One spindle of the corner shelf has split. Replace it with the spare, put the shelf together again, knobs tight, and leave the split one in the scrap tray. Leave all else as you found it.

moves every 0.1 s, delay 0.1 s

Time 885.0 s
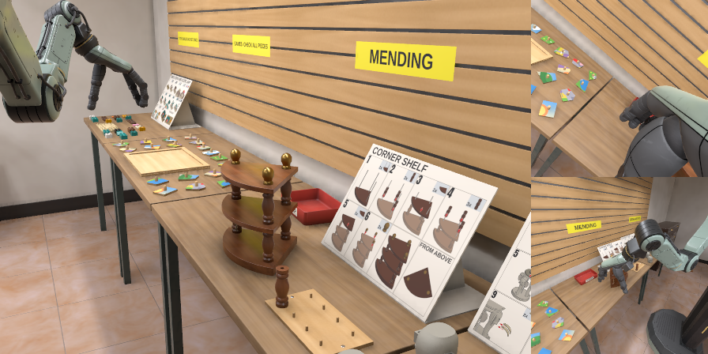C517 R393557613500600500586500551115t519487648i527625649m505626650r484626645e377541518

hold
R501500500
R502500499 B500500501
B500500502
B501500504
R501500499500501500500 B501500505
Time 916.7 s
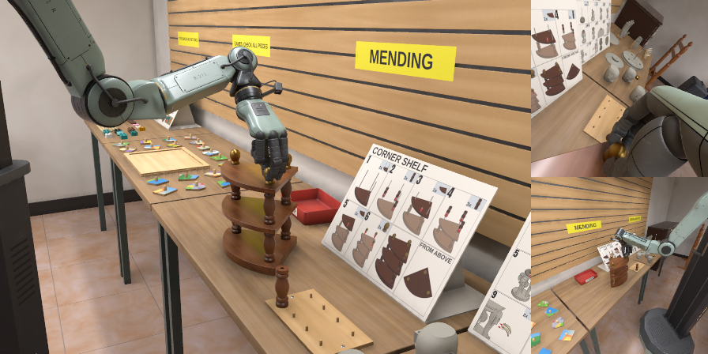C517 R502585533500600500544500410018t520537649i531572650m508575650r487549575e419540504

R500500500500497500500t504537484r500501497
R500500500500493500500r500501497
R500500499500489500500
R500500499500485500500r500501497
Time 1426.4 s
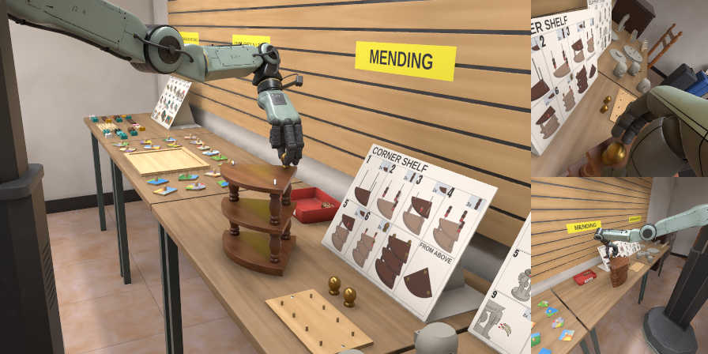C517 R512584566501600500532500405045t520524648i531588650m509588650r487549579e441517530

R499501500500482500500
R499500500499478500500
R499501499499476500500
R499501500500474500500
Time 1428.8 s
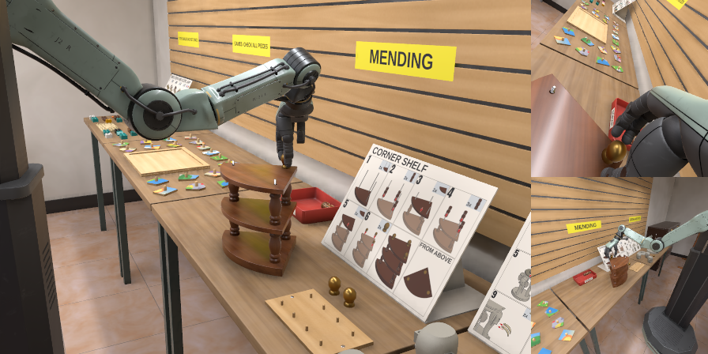C517 R512584566501600500488500599045t520524648i531588650m508588650r487549580e446543496

R499499500500475501500
R499499500500479501500
R500499500500485501500
R499498500500493500500
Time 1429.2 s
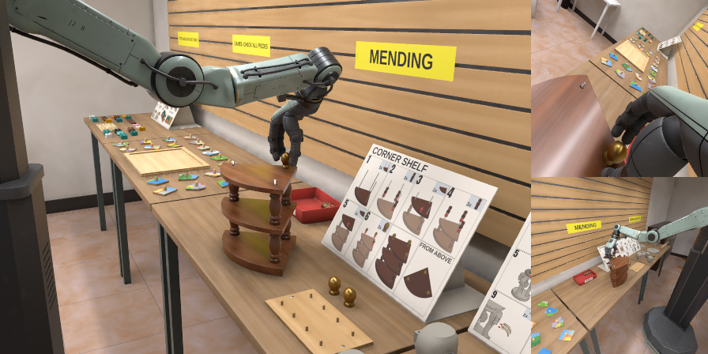C517 R512585566500600500450500587045t520524648i531588650m508588650r487549580e456527501

R499499500
hold
hold
Rt500503500i500497500m500497500
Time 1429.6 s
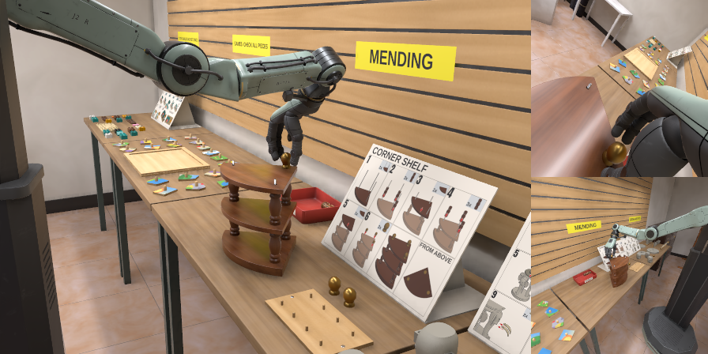C517 R512584566500600500445500583045t520524648i531588650m508588650r487549580e457524503

Rt500506500i500493500m500494500
Rt500509500i500490500m500491500
Rt500510500i500493500m500489500
Rt500508500i500495500m500495500
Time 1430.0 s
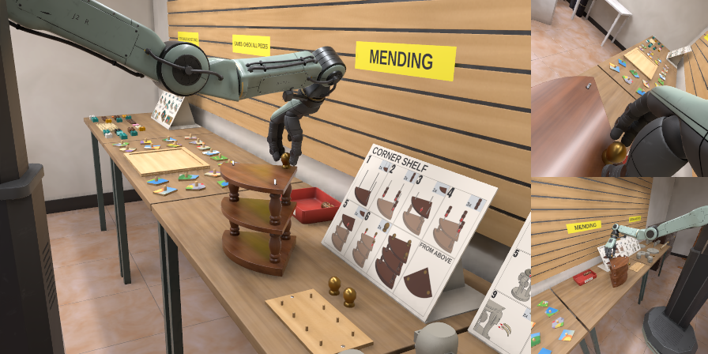C517 R512584566500600500445500584034t520529648i531581650m508583650r487549580e457524503

Rt500502500i500496500m500496500
Rt500503499i500497499m500497499
Rt502520494i499490497m499490496r500500497
Rt504534487i498484494m499484493r500500496
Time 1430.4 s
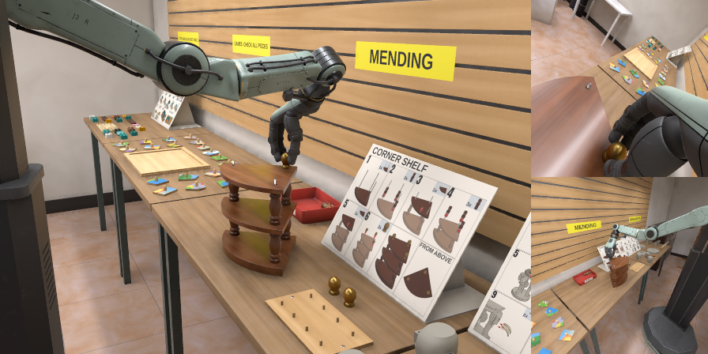C517 R512584566500600500445500584022t520535648i531576650m509576650r487549580e457524503

Rt504533487
Rt503531488i497485495m499484494r500500497
Rt502528490i497486496m499485495r500500497
Rt502525491i498488496m499487495r500500497
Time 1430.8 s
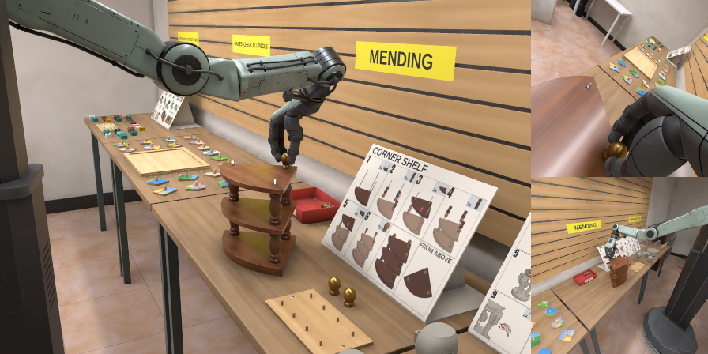C517 R512584566500600500445500584018t520537648i531574649m508575649r487549575e457524503

Rt502521494i498490497m500490496r500501497
Rt501515496i499493498m500492497r500501497
R500500500500502500500t500509498i499496499m500495498r500501497
R500500500500505500500t500506498i499498499m500497498r500501497
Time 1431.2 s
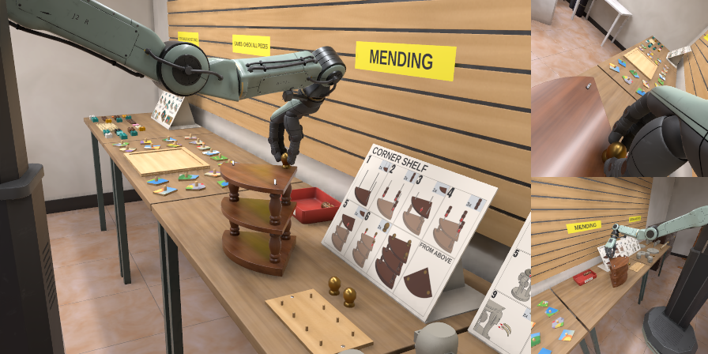C517 R512584566500600500445500584019t520536648i531574650m508575650r487550571e457524503

R500500499500510500500t500505499m500498499
R500500499500515500500m500497499r500501498
R500500500500517500500t501509498i499496499m500495498r500501500
R500500500500518500500t502515496i499493498m500492497
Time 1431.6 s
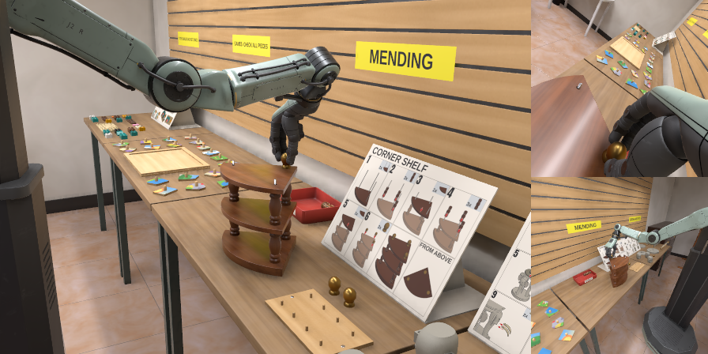C517 R512584566500600500461500592021t519535648i530575649m508576650r487551568e453531500

R500500500500518500500t502517495i499492498m499491497
R500500500500518500500r500500499
R500500500500518500500
R500500500500518500500t501514496i499493498m500492497
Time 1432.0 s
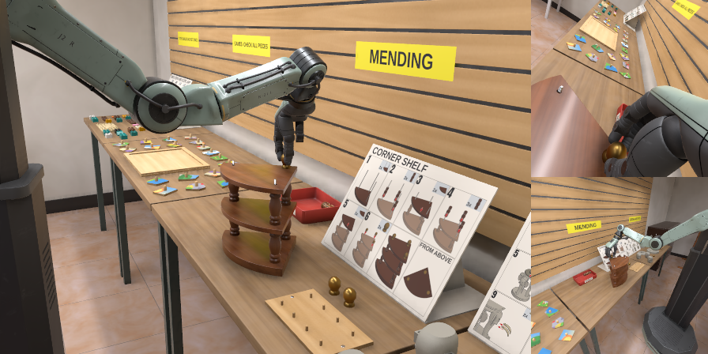C517 R512584566499600500488500599019t520537648i531575650m508575650r487551568e447541497

R499500500500518500500t501513496m500493497
R499501500500518499500t501512497i499494499r500501500
R499501500500518499500m500494498
R499500500500518500500t501512497
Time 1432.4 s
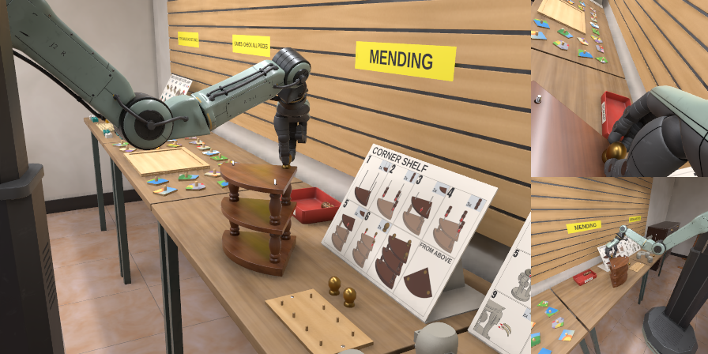C517 R512584566500600500517500599019t519536648i531574650m508575650r487552568e440548495

R499500500500518500500t501510497i499495498
R499501500500518500500t502509498i499496499m500495498
R499500500499518500500t502507498i499497499m500496498
R499500500499518500500
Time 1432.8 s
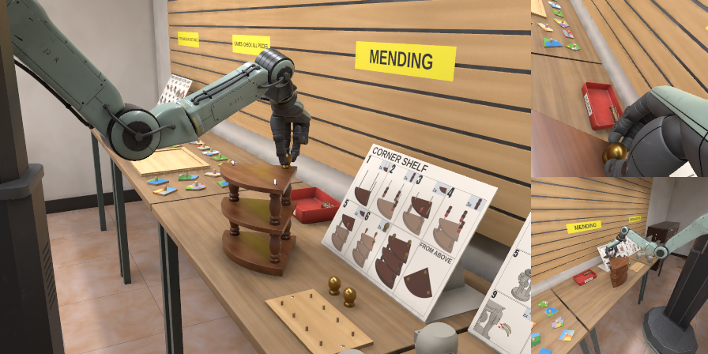C517 R512584566500600501544499590020t519536648i531574650m508575650r487552568e434554494

R499501500500518500500t502508498m500495498
R499500500500518500500t502510498i499496499
R499500501499518500500t502513497i499494498m500493498
R499500501499518500500t502514497i499493498
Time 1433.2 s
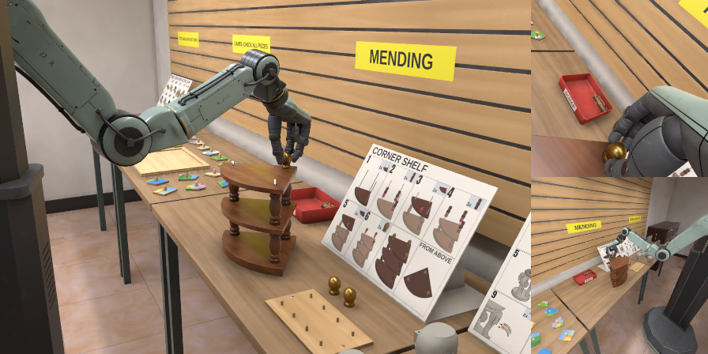C517 R512584566499600501567500574020t519536648i531575650m508575650r487552568e429556494

R500500501500518499500t502513496i499494498
R500500501500518499500t502511497
R500500501499518500500t502509498i499496499m500495498
R500500501499517500500
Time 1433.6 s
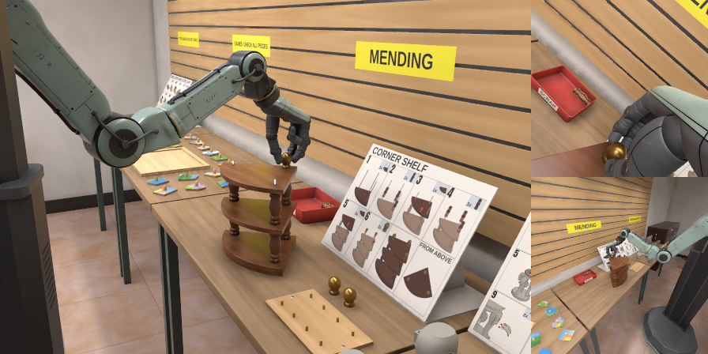C517 R512584566500600501585499552020t519536648i531574650m508575650r487552568e425558496

R500500501499518500500t502509498
R499500501500518500500t502508498i499497499m500496498
R500500501500518500500
R500500501499518500500
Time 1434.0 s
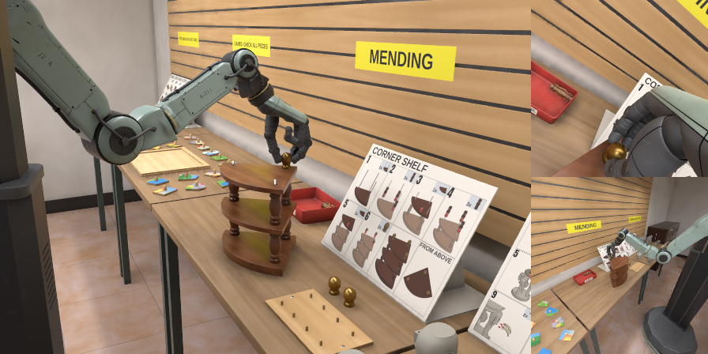C517 R512584566500600501596499526020t519536648i531574650m508575650r487552568e423557499

R500500501499518500500t502510498i499496499m500495498
R499500501499518500500t502512497i499495499m500494498
R499500501500518500500t503513497
R500500501500518500500i499494498
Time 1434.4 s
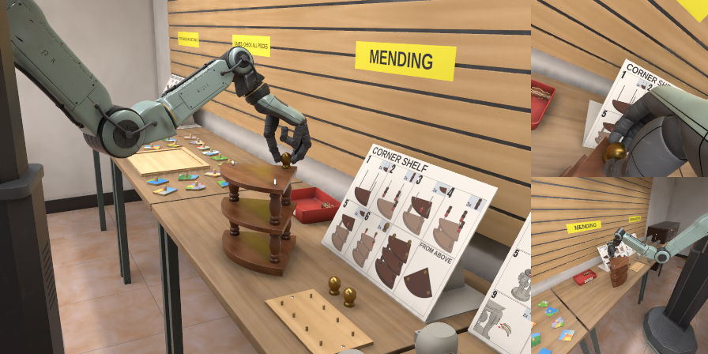C517 R512584566501600501600499498020t519536648i530574650m508575650r487552568e423555504

R500500501499518501500t502511497i499495498
R500500501499518501500t502509498m500495498
R500500501499518500500i499496499
R500500501499518500500t502510498i499495499m500494498
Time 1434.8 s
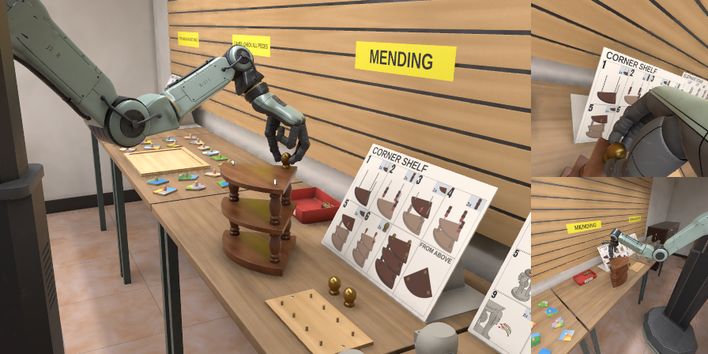C517 R512584566500600501596500470020t519536648i530574650m508575650r487552568e425551510

R500500501500518500500t502511497
R500501501500518500500
R500501501500518501500t502509498i499496499m500495498
R500500501499518501500t503508498
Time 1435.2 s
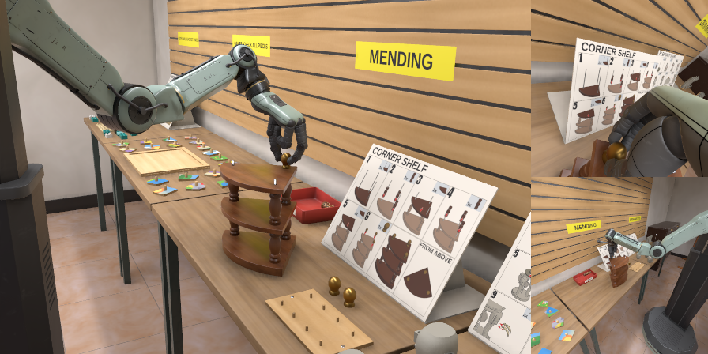C517 R512584566501600501583500445020t519536648i530574650m508575650r487552568e427546515

R500500501499518501500
R500500501500518501500t502508498i500496499
R500500501500518500500
R500500501500518500500t502509498
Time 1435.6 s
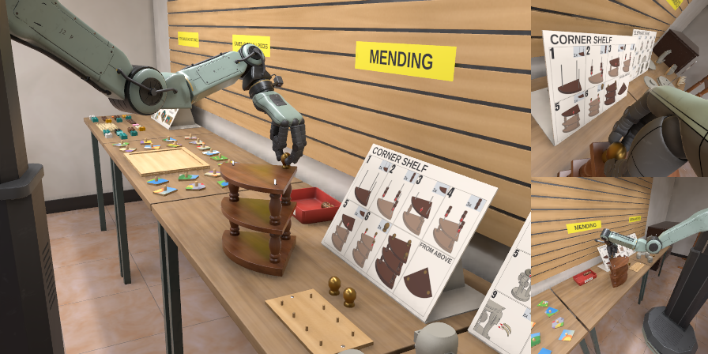C517 R512584566501600500565500424020t519536648i531574650m508575650r487552568e432537522

R500500501500517501500
R500500501500517501500
R500500501500516501500
R500500501500512501500
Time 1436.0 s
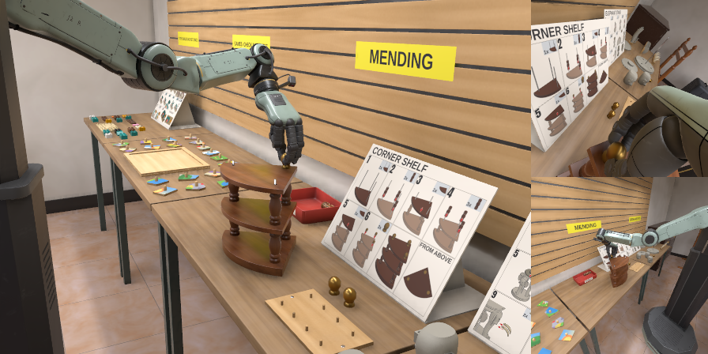C517 R512584566501600500542499409020t519536648i531574650m508575650r487552568e437525527

R500500501500509501500
hold
Rt503507498
hold
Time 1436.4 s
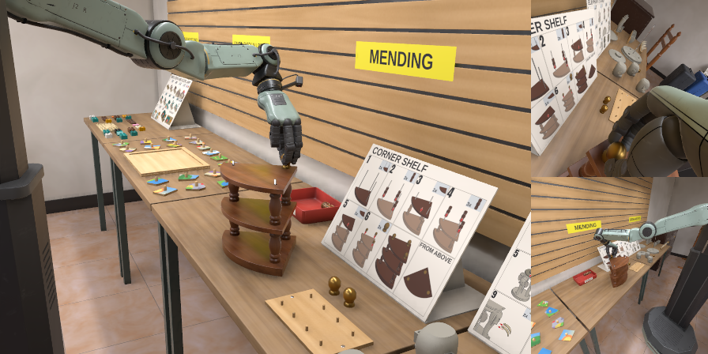C517 R512584566501600499532499405020t519536648i531575650m508575650r487552568e441514531

hold
Rt501505499i499497499m500497499
Rt500501500i500499500m500499500
Rt500499500i500501500m500501500
hold
Rt500499500i500501500m500501500
Rt500499500i500501500m500501500
Rt500496500i500504500m500504500
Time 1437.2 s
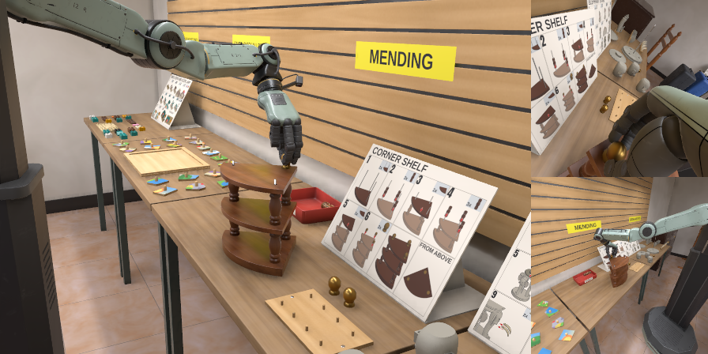C517 R512584567500600500532500405024t519535648i531577650m508578650r487552568e441514531

Rt500493500i499509499m500508499r500498504
Rt500490500i499511499m500512499r500497507
Ri500508500m500508500r500497508
Rt500496500m500503500r500499507
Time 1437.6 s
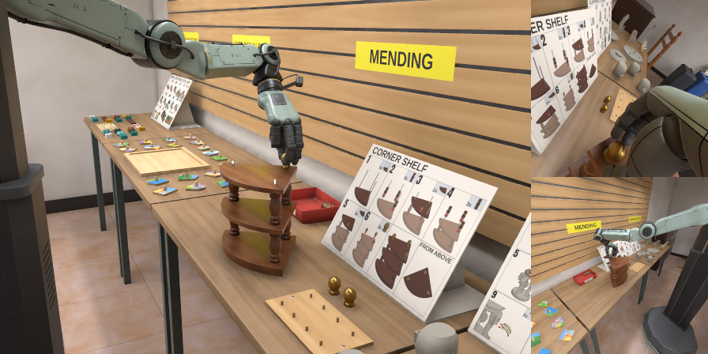C517 R512584567500600500532500405042t519526648i530587649m508588649r487549573e441514531

Rr500499505
R500500499m500499500r500500503
R500500498
R500500498500498500500r500500501
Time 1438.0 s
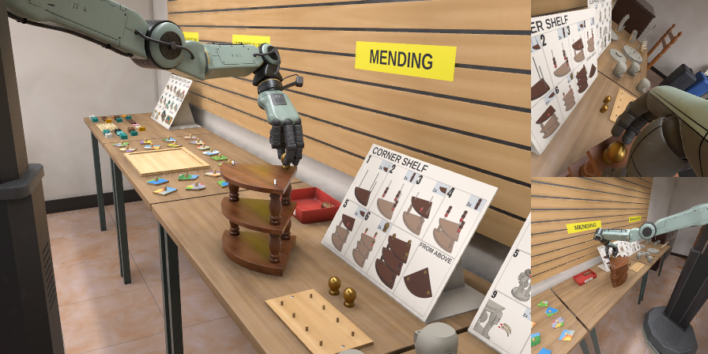C517 R512584566500600500532500405046t519524648i531589650m508588650r487548579e441514531

R500500499500493500500
R500500500500488500500
R500501500500483500500
R500500500500479500500
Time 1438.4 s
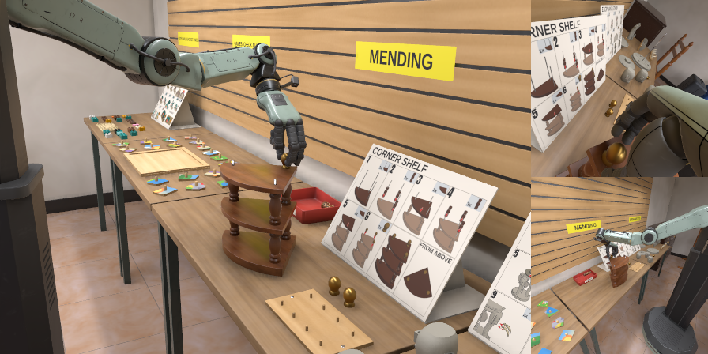C517 R512584566500600500545500411046t519524648i531589650m508588650r487548580e438523528

R499500499500478500500
R500500499500475499500
R500501500501470499500
R499501500501467500500
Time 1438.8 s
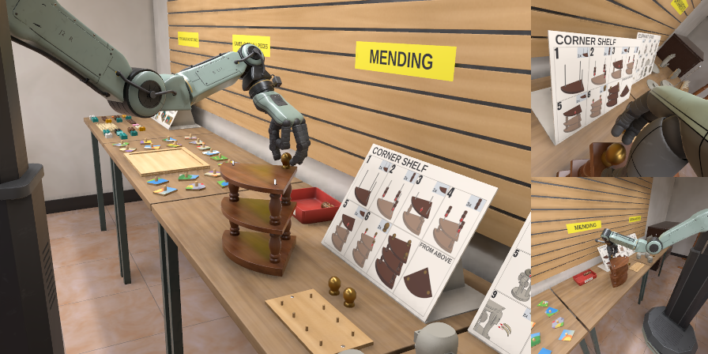C517 R512584566500600500575500434046t519524648i531589650m508588650r487548580e431538521

R499501500500466500500
R500500500500465499500
R500500500500464500500
R500500499501463500500
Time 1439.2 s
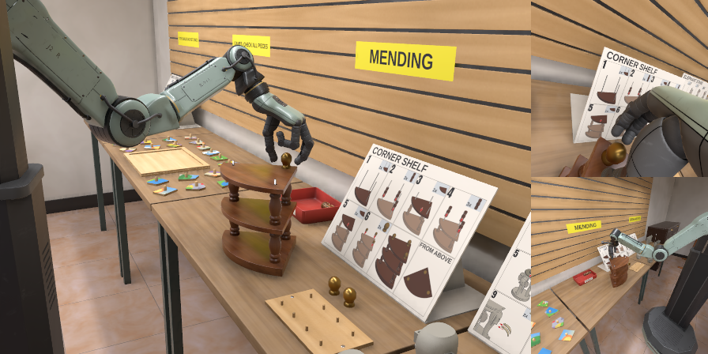C517 R512584566500600499598500481046t519524648i531589650m508588650r487548580e425551510

R500501500501463500500
R500501500501464500500
R501500500501465500500
R501500500501466501500
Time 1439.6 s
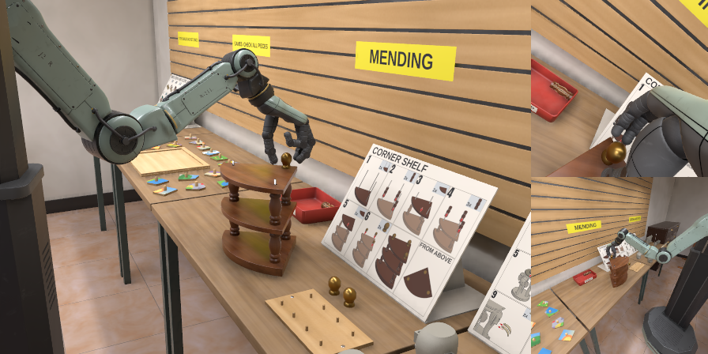C517 R512584566501600499593500537046t519524648i531589650m508588650r487548580e423557500

R501500500501466501500
R501500500501465501500
R500500500501465501500
R500500500501465501500
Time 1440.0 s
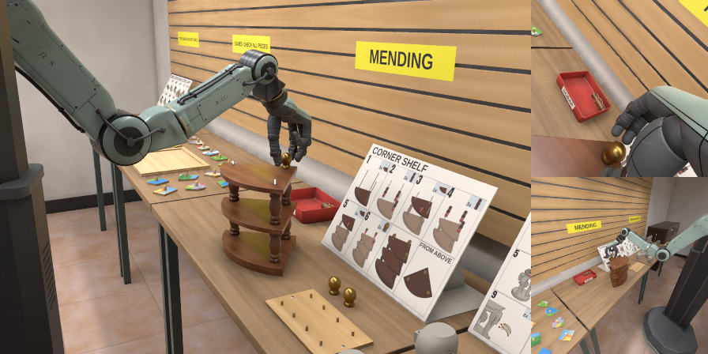C517 R512584566501600499561500580046t519524648i531589650m508588650r487548580e429556495

R500500500501465501500
R500500500500464501500
R500499500500464502500
R500499501500464502500
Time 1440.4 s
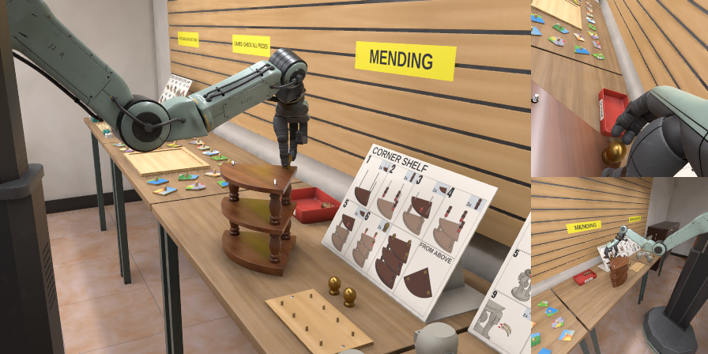C517 R512585566501600499510500600046t519524648i531589650m508588650r487548580e439549495

R501499500501468501500
R500499500501472501500
R499499500500474501500
R499499500500478501500
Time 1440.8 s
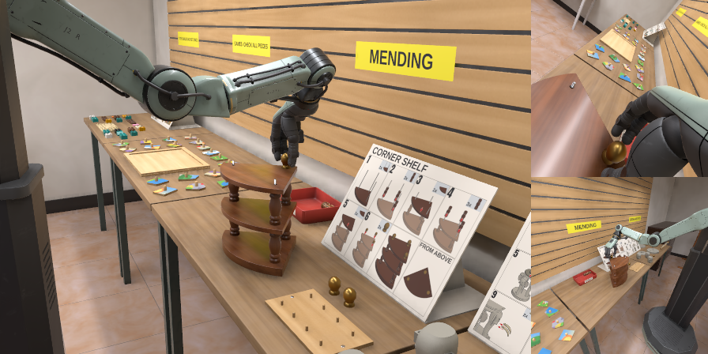C517 R512585566500600501462500593046t519524648i531589650m508588650r487548580e451535499

R500499500500484500500
hold
R499499500499498500500
hold
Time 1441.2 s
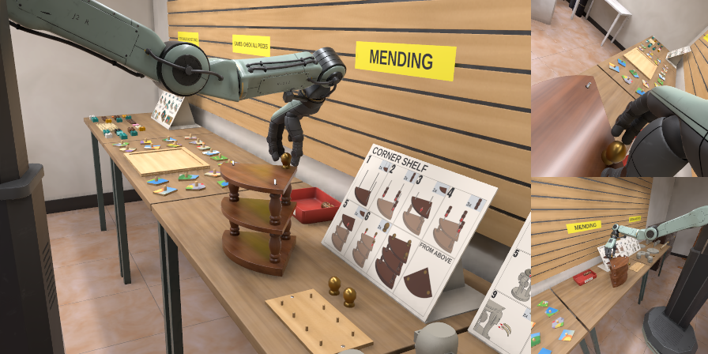C517 R512585566500600500445500583046t519524648i531589650m508588650r487548580e457524502

hold
Rt500502500i500497500m500498500
Rt500506500i500493500m500494500
Rt500509500i500490500m500491500
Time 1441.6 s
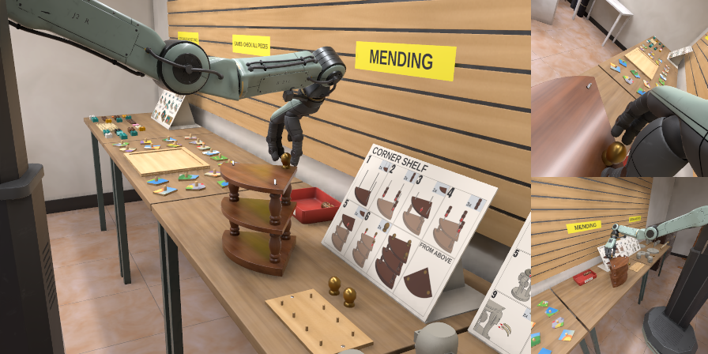C517 R512584566500600500445500583043t519525648i531587650m508587650r487548580e457524503

Rt500511500i500489500m500489500
Ri500494500m500495500
Rt500503500i500496500m500496500
Ri499498499m500499499
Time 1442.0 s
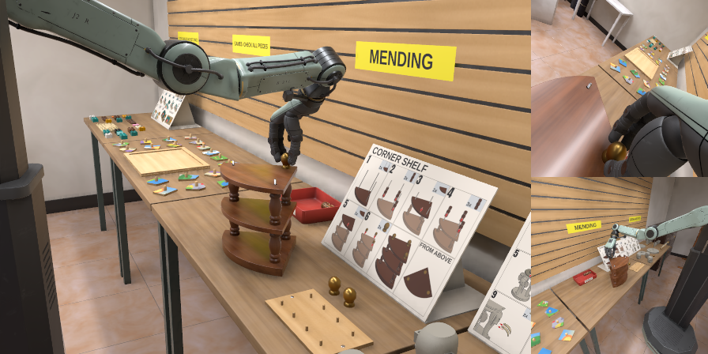C517 R512584566500600500445500583023t519535649i531576650m508577650r487548580e457524503

Rt502515495i498491497m500492497r500500497
Rt503527490i498486495m499487494r500500496
Rt503528490i498486495
Rt503528490i498485495m499487495r500500496
Rt503526491m500488496
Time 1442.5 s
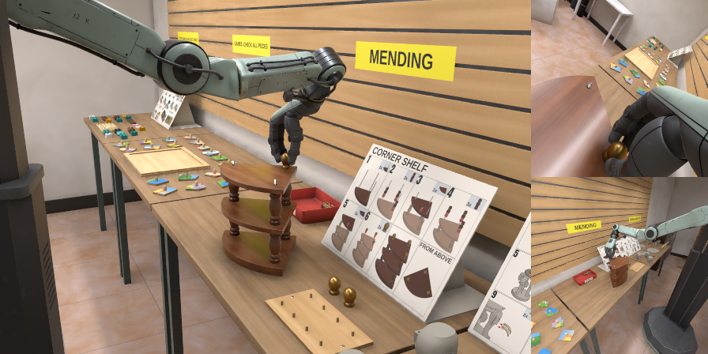C517 R512585566500600500445500583019t519537648i531574649m508574649r487548576e457524503

Rt503525492i498486496m500489496r500500497
Rt503522492i498488496m500490496r500501497
Rt502519494i498490497m500492497r500501497
R500500500500502500500t501514496i498493498m500495498r500501497
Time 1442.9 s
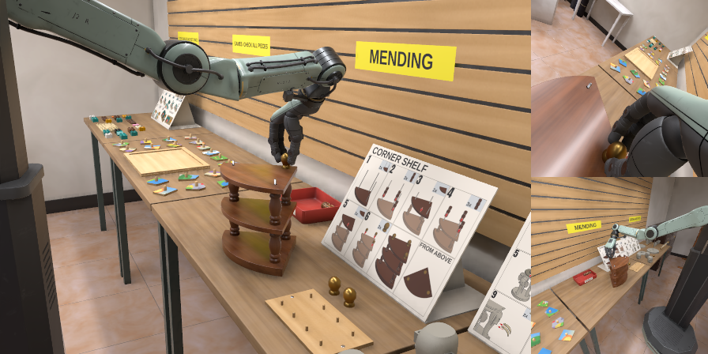C517 R512585566500600500445500583019t519536648i531574650m508574649r487549572e457524503

R500500500500506500500t501512497i499494498r500501497
R500499500500510500500t501511497m500496498
R500500500500514500500t501511497r500501498
R499500500500517500500r500502499
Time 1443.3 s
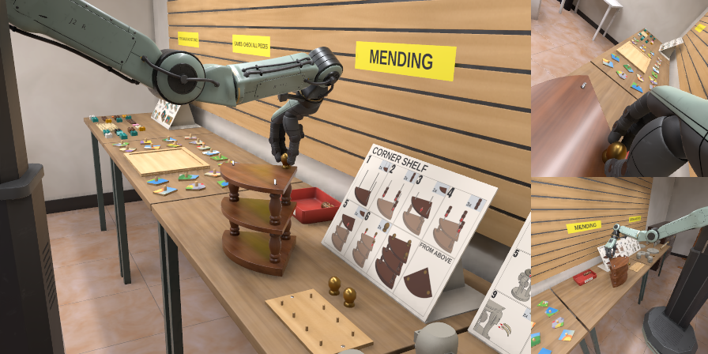C517 R512584566500600500455500589020t519536648i531574650m508575649r487550568e455528501

R499499500500518500500t502514496i498493498m499494498
R499500500500519500500t502517496i498492498m499493498
R500500500501519500500t503517495
R500499500500518500500t503518495i498491497m500492497
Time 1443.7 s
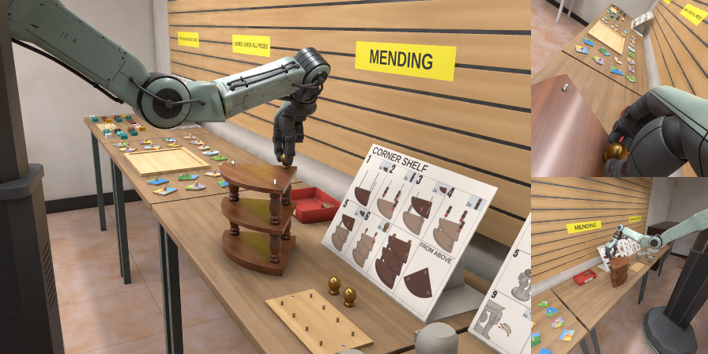C517 R512584566499600500482500598019t519536648i531574650m508574649r487552567e448539498

R500500500500518500500t502515496i499491498m500493498
R500500500500518499500t502513497i499492498m500494498
R499500500500518499500t501512497i499493498m500495498
R500500500500518500500t501510497i498494498m500496498
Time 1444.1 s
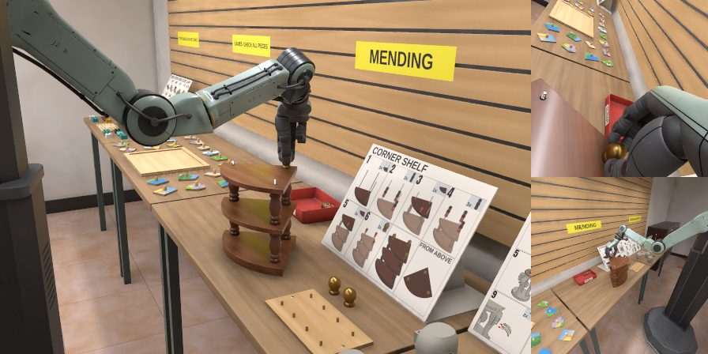C517 R512584566500600500510500600019t519536648i531574650m508574650r487552567e442547495

R500500500500518500500t501508498i499496499m500497499
R500500500500519500500t502507498
R500500500500519500500t502508498
R499500500499518500500
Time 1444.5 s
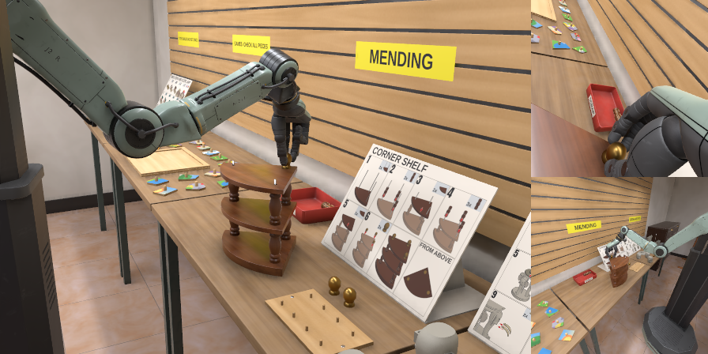C517 R512584566499600501538499592020t519535648i531574650m508575650r487552567e435552494

R499500500499518499500
R499500500500518499500t501509498
R499500500500518500500
R500500500499518500500
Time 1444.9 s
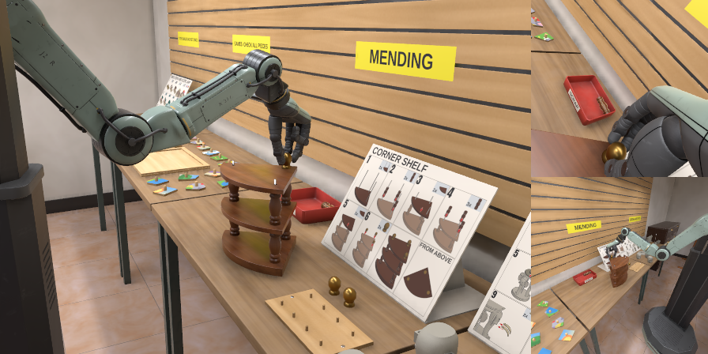C517 R512584566500600501563499578020t519536648i531574650m508575650r487552567e430556494

R500501500499518500500
R500500500500518500500t502508499
R500500501500518500500
R500500501499518500500
